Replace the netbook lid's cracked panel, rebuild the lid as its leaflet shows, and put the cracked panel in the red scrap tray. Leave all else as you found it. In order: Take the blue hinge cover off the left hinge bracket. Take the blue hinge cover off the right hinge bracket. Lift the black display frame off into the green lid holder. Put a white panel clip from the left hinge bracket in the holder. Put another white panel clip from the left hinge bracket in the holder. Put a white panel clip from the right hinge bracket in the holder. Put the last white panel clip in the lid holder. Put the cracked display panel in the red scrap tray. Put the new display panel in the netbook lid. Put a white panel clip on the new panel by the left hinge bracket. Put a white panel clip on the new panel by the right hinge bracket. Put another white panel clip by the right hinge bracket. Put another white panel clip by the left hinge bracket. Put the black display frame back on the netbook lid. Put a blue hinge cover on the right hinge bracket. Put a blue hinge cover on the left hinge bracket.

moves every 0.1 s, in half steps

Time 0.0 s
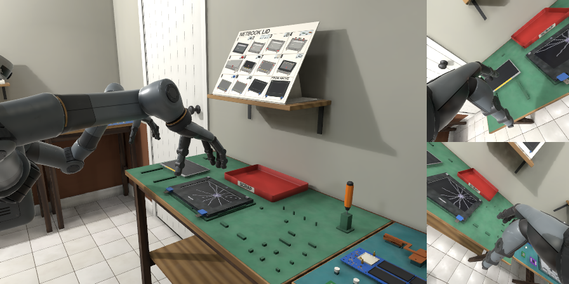C515 R490572449500600499581500558096t517487622i529606624m506607625r482607621e410529367 L427582573501600500419501441096t517513622i529394623m506393625r482393621e350604566

hold
R500494500 L500494500
R500482500e500482500 L500482500e500482500
R500466500e500464500 L500466500e498466499
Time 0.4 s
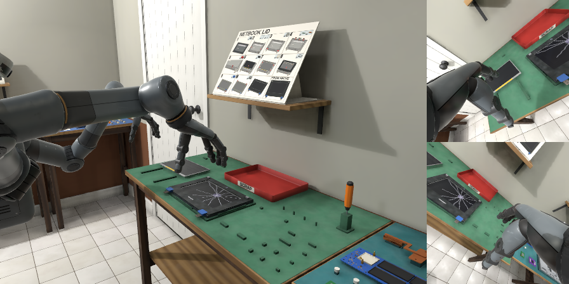C515 R490570449500600499581500558096t517487622i529606624m506607625r482607621e410528367 L428579573501600500419501441096t517513622i529394623m506393625r482393621e350602566

R498454499e500456500 L498454499e500456500
R497446500e502460501 L498446499e504452501
R500450500e502460501 L500450500e504454501
R500460500e500460500 L500460500e500460500
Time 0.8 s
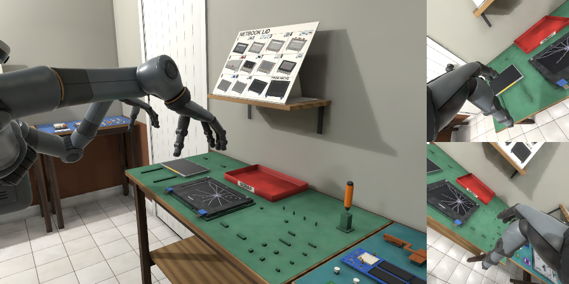C515 R490559449500600499581500558096t517487622i529606624m506607625r482607621e410519367 L427568573501600500419501441096t517513622i529394623m506393625r482393621e351592566

R500462500e500460500 L500464500e498462499
R500460500e500460500 L500462500e498460499
R500468500e500458500 L500468500e496464499
R500484500e497468500 L500484500e493478500
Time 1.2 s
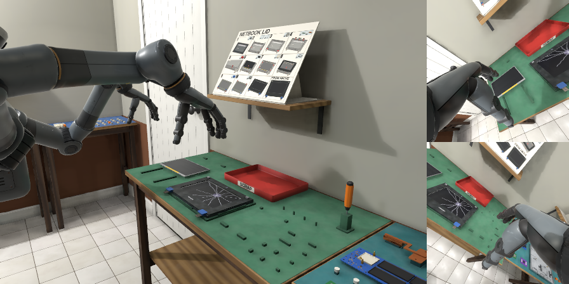C515 R490551449500600499581500558096t517487622i529606623m506607625r482607621e410510367 L427561573501600500419501441096t517513622i529394623m506393625r482393621e350583566

hold
hold
hold
R500498500
hold
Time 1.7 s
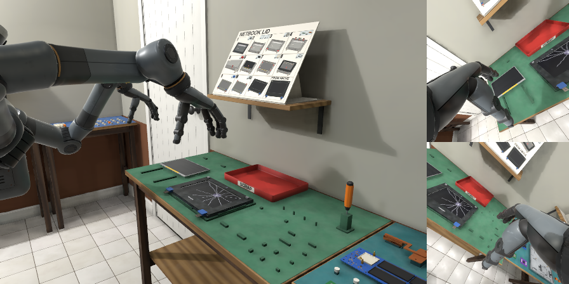C515 R490551449500600499581500558096t517487622i529606623m506607625r482607621e410508367 L428561573501600500419501441096t517513622i529394623m506393625r482393621e350583566

L498500499500502500500
L498510499502512504500
L497528498504528508500e471502513
L493546493506546509500e448502524
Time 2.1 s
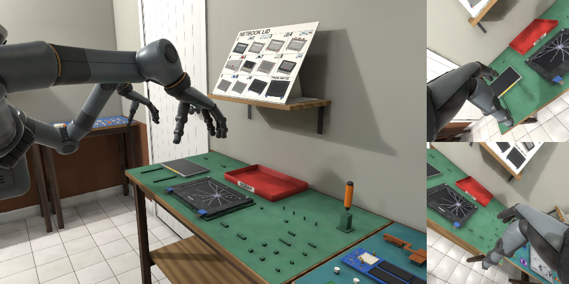C515 R490551448500600499581500558096t517487622i529606623m506607625r482607621e410508367 L427565573497600503411498454096t517513622i529394623m506393625r482393621e347583567

L485560487506560512500e436502528
L476576478505572514500e423500528
L467588467501578513500e411494527
L457594454495582511500e405488526
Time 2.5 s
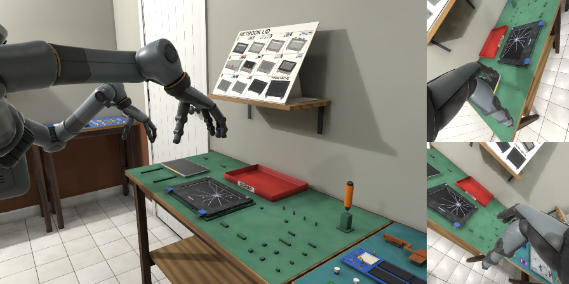C515 R490551449500600499581500558096t517487622i529606623m506607625r482607621e410508367 L421583567490599510401490507096t517513622i529394623m506393625r482393621e330583573

L445592446488580506500e403482522
L437588440482572502500e405476516
L436578439478562499500e416472511
L439564441477550498500e428470507
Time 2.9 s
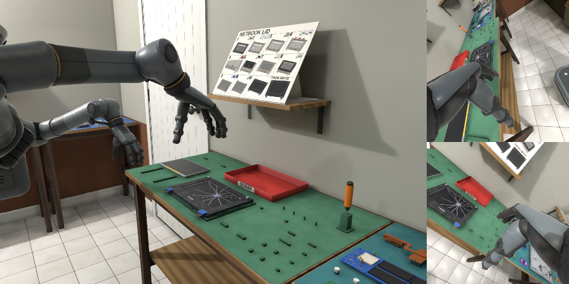C515 R490551449500600499581500558096t517487622i529606623m506607625r482607621e410508367 L408601554493600503418493557096t517513622i529394623m506393625r482393621e310578577

L447548450478538496500e443470504
L458534462481526496500e457476501
L471520475487516498500e473484500
L487510488e490492500
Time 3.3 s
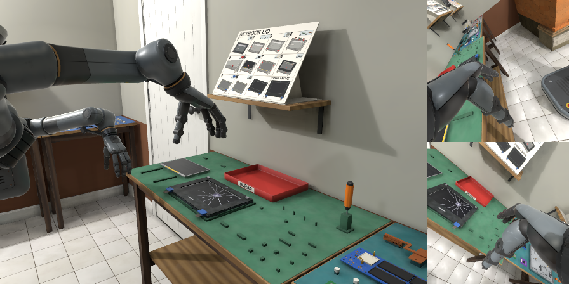C515 R490551449500600499581500558096t517487622i529606623m506607625r482607621e410508367 L401607546495600493429502570096t517513622i529394623m506393625r482393621e301573577

hold
hold
hold
B500500499
B499500493
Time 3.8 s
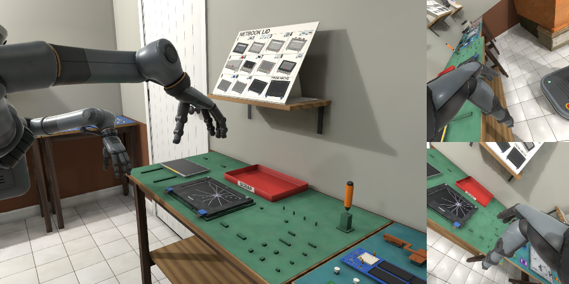C515 R490551449500600499582500558096t517487622i529606623m506607625r482607621e410508367 L401608546494600492429502570096t517513622i529394623m506393625r482393621e300572577

B498500482
R500500497 B497500468
L502498497 B496500456
R499500494 L502498497500502500500 B495500446
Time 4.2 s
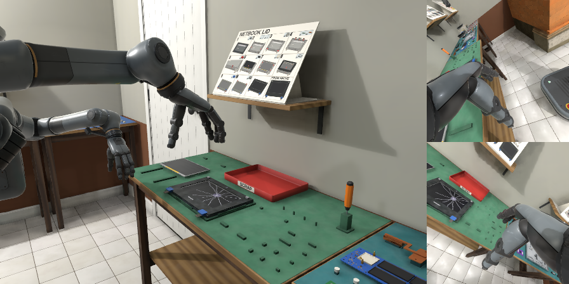C515 R488551435500600499586500551096t517487622i529606623m506607625r482607621e401508360 L407608539494600493435502576096t517513622i529394623m506393625r482393621e310572579

B494500438
B493500432
L498500499 B493501428
R498498499 B493501425
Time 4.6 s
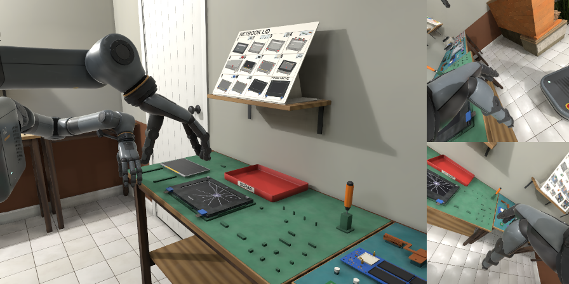C515 R478551402500600499595500532096t517487622i529606623m506607625r482607621e378508347 L420607521492600494453502588096t517513622i529394623m506393625r482393621e333572580

B493501424
B493501425
B493501428
B493501434
